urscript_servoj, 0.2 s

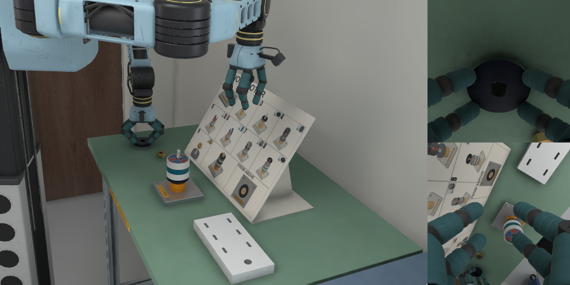R joints 89 31 -89 96 -91 91 16, 479 -90 300, 0 0 -100, -66 -76 0, 28, tips 19 -22 131, 19 22 131, -19 22 131, -19 -21 131. L joints 56 72 -122 122 -146 49 78, 218 284 9, -1 -1 -100, 100 2 -1, 37, tips 19 27 112, 19 -27 113, -19 -26 112, -19 26 112. Torso joints 853. Base. Camera 307 -1137 677, 9 90 -42, 100 -8 5
servoj([1.5589, 0.5400, -1.5534, 1.6669, -1.5825, 1.5834, 0.2710]) # right
rq_move(192) # right
set_thumb([0.019, -0.022, 0.131]) # right
set_index([0.019, 0.022, 0.131]) # right
set_middle([-0.019, 0.022, 0.131]) # right
set_ring([-0.019, -0.021, 0.131]) # right
servoj([0.9818, 1.2490, -2.1362, 2.1373, -2.5462, 0.8500, 1.3610]) # left
rq_move(170) # left
set_thumb([0.019, 0.027, 0.112]) # left
set_index([0.019, -0.027, 0.113]) # left
set_middle([-0.019, -0.026, 0.112]) # left
set_ring([-0.019, 0.026, 0.112]) # left
set_torso([0.853])
set_base([0.000, 0.000, 0.0000])

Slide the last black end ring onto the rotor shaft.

servoj([1.5590, 0.5405, -1.5534, 1.6680, -1.5827, 1.5833, 0.2716]) # right
rq_move(191) # right
set_thumb([0.019, -0.023, 0.131]) # right
set_ring([-0.019, -0.022, 0.131]) # right
servoj([1.0145, 1.3139, -2.1254, 2.2137, -2.5169, 0.8930, 1.3195]) # left
rq_move(203) # left
set_thumb([0.019, 0.024, 0.110]) # left
set_index([0.019, -0.020, 0.109]) # left
set_middle([-0.019, -0.020, 0.109]) # left
set_ring([-0.019, 0.020, 0.109]) # left
